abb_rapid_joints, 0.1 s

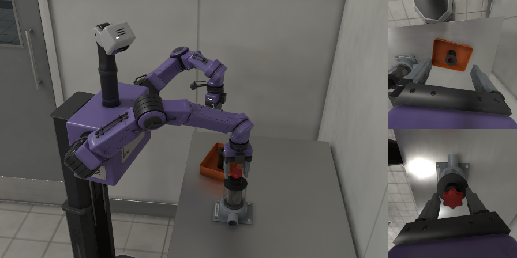R joints 136 -11 35 74 3 -76 128, 525 28 194, 0 0 -100, 91 41 0, 62. L joints 134 80 69 131 -24 -128 94, 357 293 251, 0 0 -100, 6 100 0, 94. Torso joints 818. Base. Camera 776 -1259 1238, -26 80 -55, 95 32 2
T_ROB_R: MoveAbsJ [136.3,-11.5,34.9,73.8,3.4,-76.4,128.1], vmax, fine, tool0;
T_ROB_R: g_MoveTo 61.6;
T_ROB_L: MoveAbsJ [133.9,80.4,68.9,130.6,-24.0,-128.3,93.5], vmax, fine, tool0;
T_ROB_L: g_MoveTo 93.7;
Set_torso [818.2];
Set_base [0.0,0.0,0.0];

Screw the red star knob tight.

T_ROB_R: MoveAbsJ [132.3,-6.6,41.5,73.7,-5.9,-78.8,103.8], vmax, fine, tool0;
T_ROB_L: MoveAbsJ [133.8,80.3,68.9,130.6,-24.2,-128.1,93.4], vmax, fine, tool0;
